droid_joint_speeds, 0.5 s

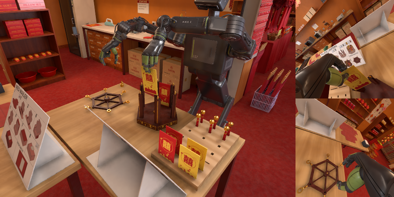R joints 126 66 -117 101 71 -77 67, 523 -400 244, 1 1 -100, 86 -51 0, 52, tips 15 13 124, 24 81 126, 6 80 125, -10 40 66, -21 39 59. L joints 119 5 -101 78 78 -84 85, 559 -36 305, 8 1 -100, -98 -20 -8, 0, tips 16 -43 123, 22 -56 125, 5 -57 126, -10 -40 66, -22 -39 60. Torso joints 409. Base. Camera 1169 531 626, -63 -59 -50, -68 73 0

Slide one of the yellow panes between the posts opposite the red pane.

[0.00, 0.00, 0.00, 0.00, 0.00, 0.00, 0.00, 0.46, 0.000, 0.000, 0.000, 0.000, 0.000, 0.000, 0.000, 0.000, 0.000, 0.000, 0.000, 0.000, 0.000, 0.000, 0.000, 0.05, -0.01, -0.10, 0.11, -0.08, 0.04, 0.15, 1.00, 0.000, 0.000, 0.000, -0.002, -0.016, 0.007, -0.003, -0.006, 0.003, 0.000, 0.000, 0.000, 0.000, 0.000, 0.000, -0.002, 0.000, 0.000, 0.000]
